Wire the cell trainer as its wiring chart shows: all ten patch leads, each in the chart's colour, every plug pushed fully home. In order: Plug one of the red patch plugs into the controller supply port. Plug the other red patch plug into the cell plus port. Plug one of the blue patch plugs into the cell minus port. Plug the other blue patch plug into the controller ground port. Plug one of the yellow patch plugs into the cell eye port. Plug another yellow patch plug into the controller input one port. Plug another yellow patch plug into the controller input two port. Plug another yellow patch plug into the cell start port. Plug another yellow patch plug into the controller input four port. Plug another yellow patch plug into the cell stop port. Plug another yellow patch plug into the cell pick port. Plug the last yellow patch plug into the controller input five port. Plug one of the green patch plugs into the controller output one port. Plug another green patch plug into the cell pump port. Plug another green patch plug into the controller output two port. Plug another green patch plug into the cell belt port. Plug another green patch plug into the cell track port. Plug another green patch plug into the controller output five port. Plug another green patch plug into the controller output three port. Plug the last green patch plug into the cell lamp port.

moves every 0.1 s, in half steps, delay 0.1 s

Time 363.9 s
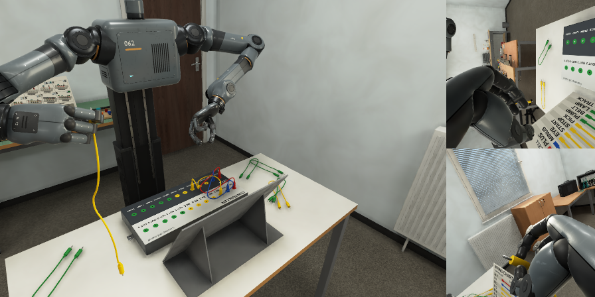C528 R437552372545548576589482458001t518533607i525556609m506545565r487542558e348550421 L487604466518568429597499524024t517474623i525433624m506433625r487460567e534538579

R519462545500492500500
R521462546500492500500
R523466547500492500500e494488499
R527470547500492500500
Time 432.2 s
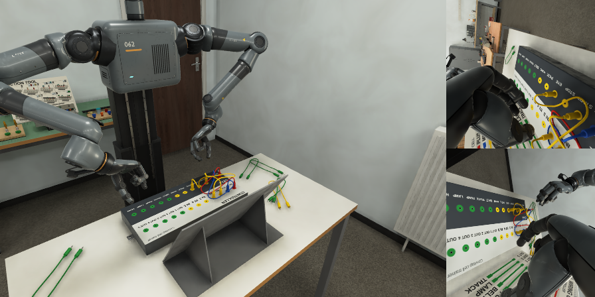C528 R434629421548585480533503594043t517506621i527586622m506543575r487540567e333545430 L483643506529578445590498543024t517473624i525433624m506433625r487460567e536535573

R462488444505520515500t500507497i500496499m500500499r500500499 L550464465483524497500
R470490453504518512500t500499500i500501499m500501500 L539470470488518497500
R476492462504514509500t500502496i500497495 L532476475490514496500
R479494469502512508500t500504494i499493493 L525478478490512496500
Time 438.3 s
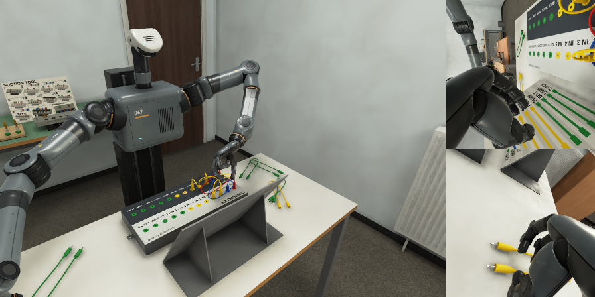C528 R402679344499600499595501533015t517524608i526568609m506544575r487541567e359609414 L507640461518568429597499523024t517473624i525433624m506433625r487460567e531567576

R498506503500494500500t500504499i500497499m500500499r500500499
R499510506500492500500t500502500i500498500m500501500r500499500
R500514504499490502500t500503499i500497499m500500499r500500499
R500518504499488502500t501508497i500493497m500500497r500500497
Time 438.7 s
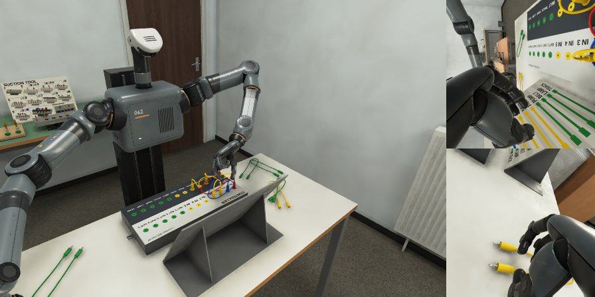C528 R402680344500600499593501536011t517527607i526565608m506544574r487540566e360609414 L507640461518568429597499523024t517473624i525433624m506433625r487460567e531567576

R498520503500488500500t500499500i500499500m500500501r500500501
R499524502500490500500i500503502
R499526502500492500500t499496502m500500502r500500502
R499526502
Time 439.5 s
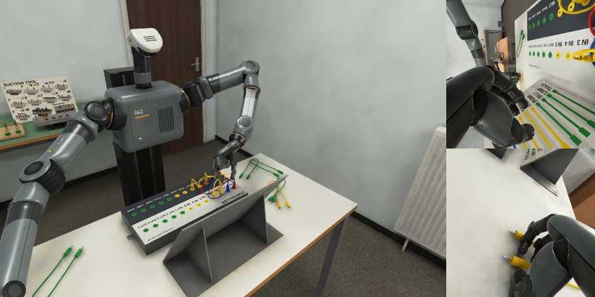C528 R401689345500600499589501545010t517528608i526565609m506544575r487540567e370613413 L507640461518568429597499523024t517473624i525433624m506433625r487460567e531567576

R500504500t500499500
hold
hold
hold
Rt500504500i500496500
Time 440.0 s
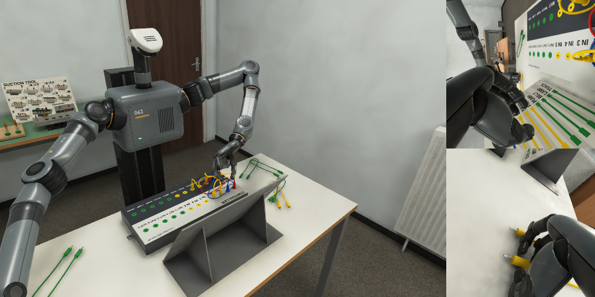C528 R402690345499600499589501545011t517527607i526565609m506544575r487540567e371614413 L507640462518568429597499523024t517473624i525433624m506433625r487460567e531567576

hold
Ri500496500
Rt500502501i500496501
Ri500496501
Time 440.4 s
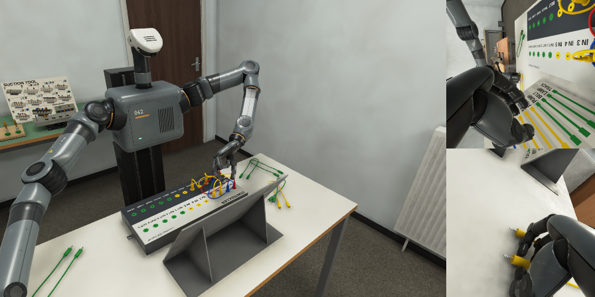C528 R402690345499600499589501545005t517531607i525561608m506544575r487540567e371614413 L507640461518568429597499523024t517473624i525433624m506433625r487460567e531567576

Rt500502501i500496501
Rt500503500i500495500
Rt500499500i500499500
Rt500501499i500498499m500500499r500500499
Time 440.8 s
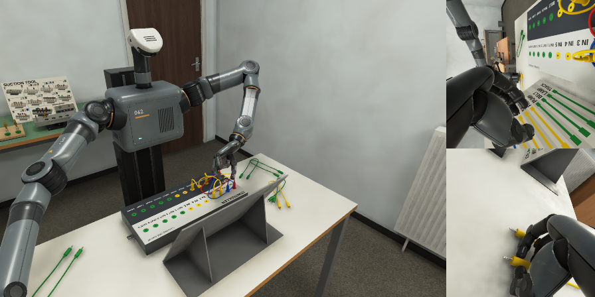C528 R402689345499600499589501545001t517532608i525557609m506544575r487540567e371614413 L507640462518568429597499523024t517473624i525433624m506433625r487460567e531567576

Rt501503499i500497498m500500497r500500497
hold
Rt501504499i500496499m500500497r500500497
Rm500500497r500500497
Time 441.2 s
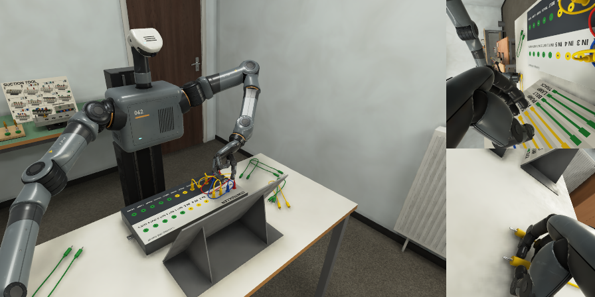C528 R401690345499600499589501545001t517533607i525556608m506544572r487540564e371614413 L507640461518568429597499523024t517473624i525433624m506433625r487460567e531567576

hold
R500502500m500500497r500500497
hold
R500500500m500500497r500501498
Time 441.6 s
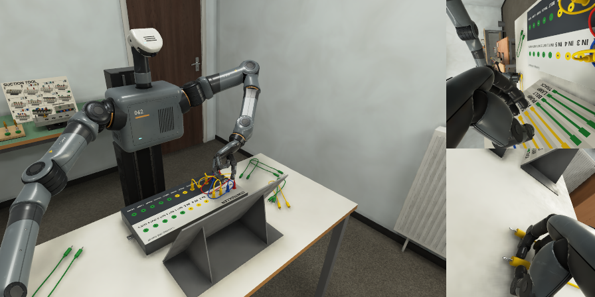C528 R402689345499600499589501545001t517533607i525556609m506544569r487540561e371614413 L507640462518568429597499523024t517473624i525433624m506433625r487460567e531567576

hold
R500498500
R500494500i500497498m500501498r500501498
R500492500
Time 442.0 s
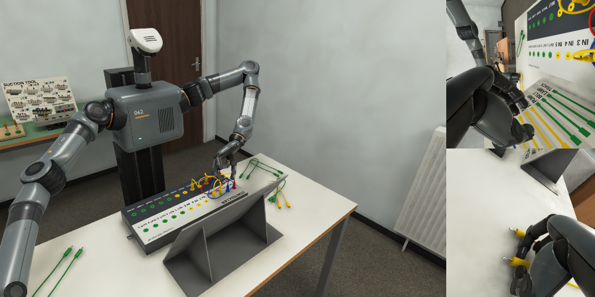C528 R402689345499600499589501545001t517533607i525556609m506544566r487541559e370614413 L507640461518568429597499523024t517473624i525433624m506433625r487460567e531567576

R500488500
R500484500
R498480499
R499478502
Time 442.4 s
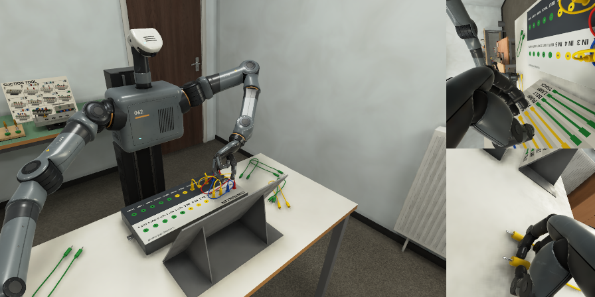C528 R402686345499600499589501545001t517533607i525556609m506545565r487542557e368613413 L507640461518568429597499523024t517473624i525433624m506433625r487460567e531567576

R499482502
hold
hold
hold
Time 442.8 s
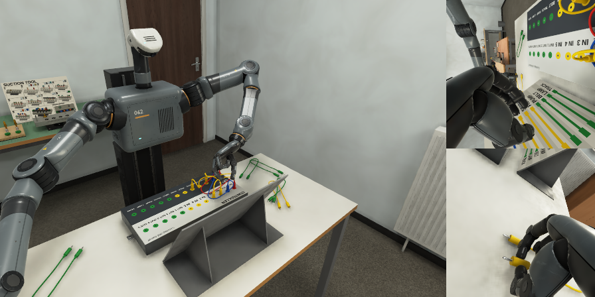C528 R401684345499600499589501545001t517533607i525556609m506545565r487542557e365611414 L507640461518568429597499523024t517473624i525433624m506433625r487460567e531567576

R503496499503506499500
R502490501506516501500
R503486502508522502500
R505486503511526502500
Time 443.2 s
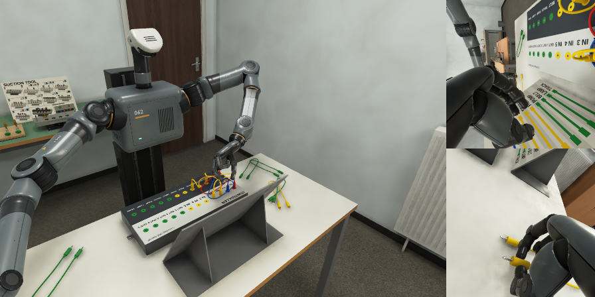C528 R402682345498600502592501538001t517533607i525556609m506545565r487542557e364611414 L507640461518568429597499523024t517473624i525433624m506433625r487460567e531567576

R503486502511528502500
R505486503511528502500
R505484503512530500500
R502486504512530500500
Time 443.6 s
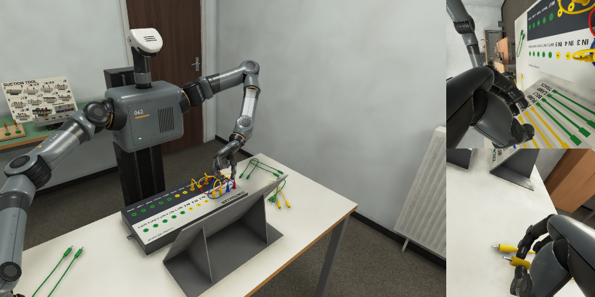C528 R403679346498599510598500518001t517533607i525556609m506545565r487542557e359610415 L507640461518568429597499523024t517473624i525433624m506433625r487460567e531567576

R502486501511528502500
R502486501511528502500e482484503
R502486501515526498500
R503488502519522493500
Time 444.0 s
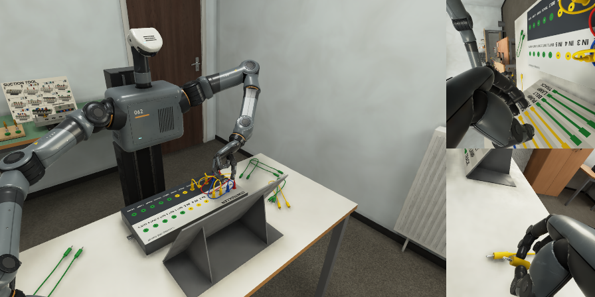C528 R403676347501598519600500496001t517533607i525556609m506545565r487542557e354608416 L507640461518568429597499523024t517473624i525433624m506433625r487460567e531566576

R502490501521520492500
R500490500521520492500
R501490503522520490500
R500490504522520490500
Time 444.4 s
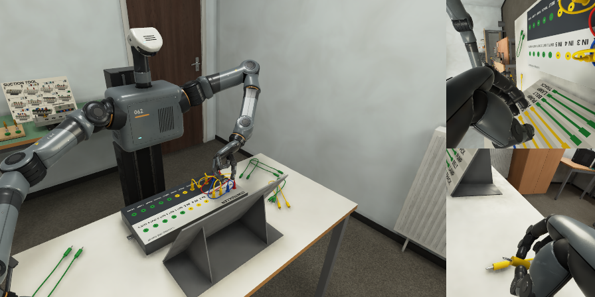C528 R404674347510593534598496480001t517533607i525556609m506545565r487542557e355608416 L507640461518568429597499523024t517473624i525433624m506433625r487460567e531566576

R500490504522520490500
R499492502521520492500
R499492502521520492500
R498492503522520490500
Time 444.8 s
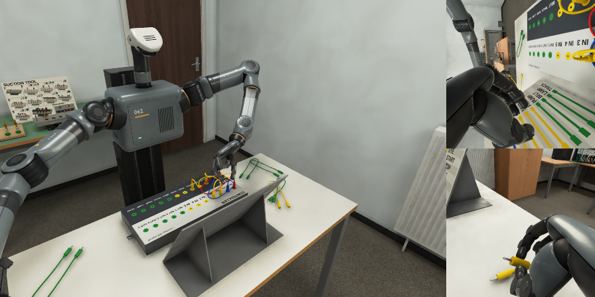C528 R404672348523586546593494465001t517533607i525556609m506545565r487542557e356609416 L507640461518568429597499523024t517473624i525433624m506433625r487460567e531566576

R498494503520518491500
R498496503516514493500
R499496502512510496500
R499498502508508495500
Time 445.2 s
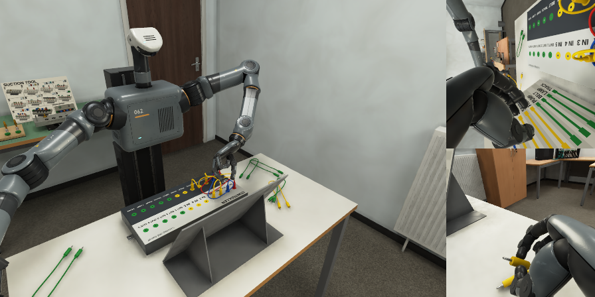C528 R404670349534577554588495453001t517533607i525556609m506545565r487542557e356610416 L507640461518568429597499523024t517473624i525433624m506433625r487460567e531566576

R500498500
hold
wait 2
R500498500 L500498500
R499492502e498488499 L500492500
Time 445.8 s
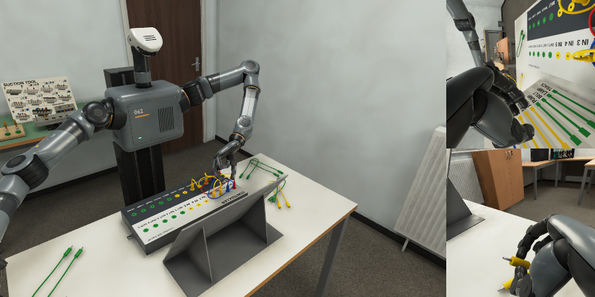C528 R404670349536575555587495450001t517533607i525556609m506545565r487542557e355611417 L507640461518568429597499523024t517473624i525433624m506433625r487460567e531566576

R499482502e498478499 L500482500e499486502
R500470500e500470500 L499472502e499476502
R500464500e501464498 L501464503e499466502
R500456500e497458501 L500456500e499458502
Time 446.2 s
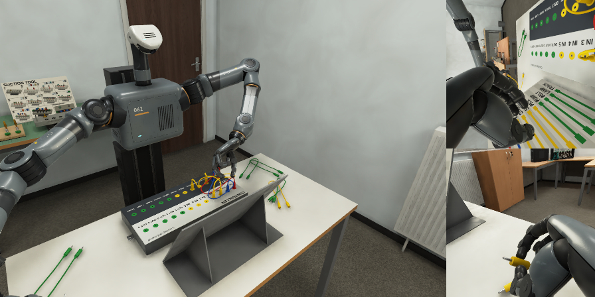C528 R404666349536575555587495450001t517533607i525556609m506545565r487542557e355606417 L507636461518568429597499523024t517473624i525433624m506433625r487460567e531563576

R500448500e492456502 L500448500e498456503
R499454502502500501500e494458501 L500452500e499458502
R499460502e500460500 L500460500e500460500
R502462501e500462500 L500462500e500460500
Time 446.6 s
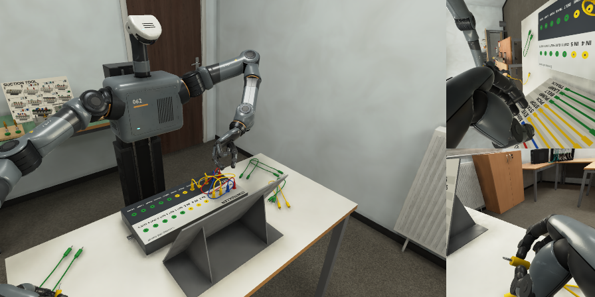C528 R404656349536575555587495450001t517533607i525556609m506545565r487542557e354597417 L507626461518568429597499523024t517473624i525433624m506433625r487460567e531554577

R501462498e500464500 L500464500e500462500
R500464500e500464500 L500464500e500464500
R500464500e500464500 L499464502e502466501
R500462500e500464500 L499464502e502464501
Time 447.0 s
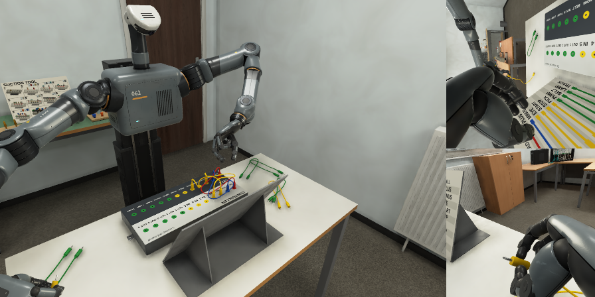C528 R404648349536575556587495450001t517533607i525556609m506545565r487542557e354589417 L507618461518568429597499523024t517473624i525433624m506433625r487460567e531546576

R500462500e500462500 L500464500e500462500
R499468502e500466500 L500466500e501466498
R500462500e499464502 L500462500e500464500
R500460500e499462502 L502460501e500460500
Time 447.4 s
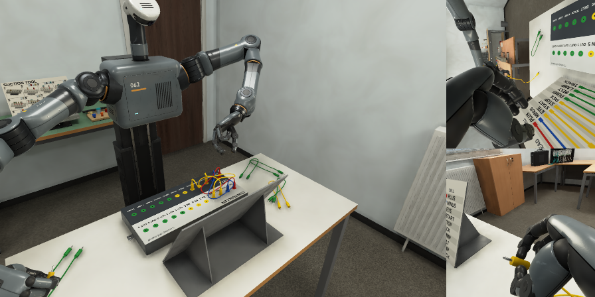C528 R404640349536575555587495450001t517533607i525556609m506545565r487542557e354581417 L507610461518568429597499523024t517473624i525433624m506433625r487460567e531538577

R500460500e500460500 L500460500e500460500
R499464502e500462500 L500464500e500464500
R500466500e500464500 L500468500e501466498
R500466500e500466500 L500468500e500466500
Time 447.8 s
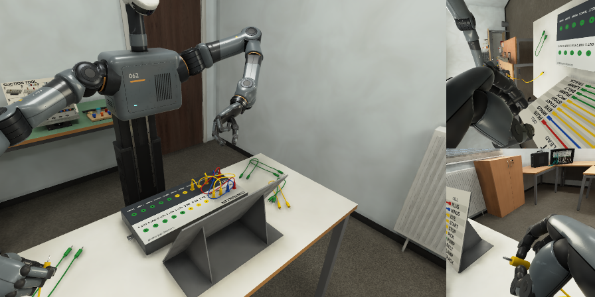C528 R404632349536575556587495450001t517533607i525556609m506545565r487542557e354573417 L507602461518568429597499523024t517473624i525433624m506433625r487460567e531530577

R500466500e500466500 L500464500e500466500
R500466500e500466500 L499464502e502466501
R502464501e500464500 L499464502e500464500
R500466500e500466500 L500466500e500464500
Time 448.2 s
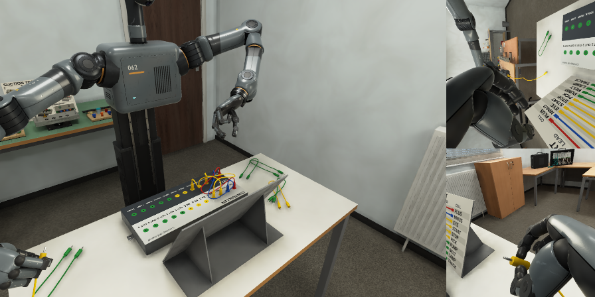C528 R404624349536575556587495450001t517533607i525556609m506545565r487542557e354565417 L507594461518568429597499523024t517473624i525433624m506433625r487460567e531522577

R500466500e500468500 L500468500e500468500
R500468500e499468502 L500470500e502468501
R500466500e499466502 L502466501e502466501
R500464500e500464500 L500464500e500464500
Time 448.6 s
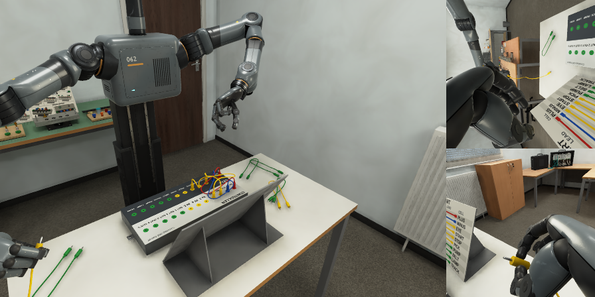C528 R404617349536575556587495450001t517533607i525556609m506545565r487542557e354558417 L507587461518568429597499523024t517473624i525433624m506433625r487460567e531515577

R499468502e500466500 L500466500e500466500
R500468500e500468500 L499468502e502468501
R500472500e504468500 L500472500e503468499
R500480500e507472500 L500480500e505472496
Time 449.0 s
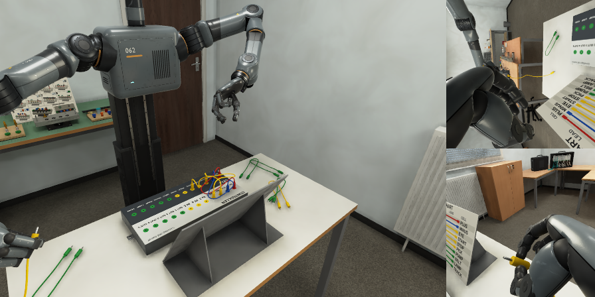C528 R404610349536575555587495450001t517533607i525556609m506545565r487542557e354551417 L507580461518568429597499523024t517473624i525433624m506433625r487460567e531507577

R500490500 L500490500
hold
L500500500
hold
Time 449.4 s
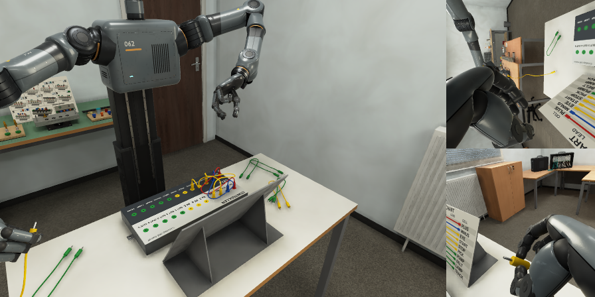C528 R404607349536575556587495450001t517533607i525556609m506545565r487542557e355547416 L507577461518568429597499523024t517473624i525433624m506433625r487460567e531504576

hold
Rt500504499
R502496501501500498500 L499500502
R503490502503500495500 L494510501
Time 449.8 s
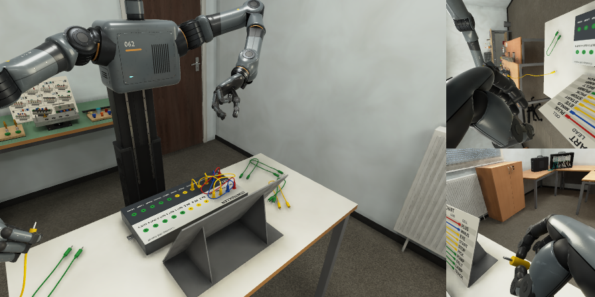C528 R404607349536575556587495450001t517533607i525556609m506545565r487542557e355547416 L507577461518568429597499523024t517473624i525433624m506433625r487460567e531504576

R505482503508500491500 L490520501
R507472504512498484500 L485530498
R510464506514498481500 L480534497
R512460507516498482500 L478536501
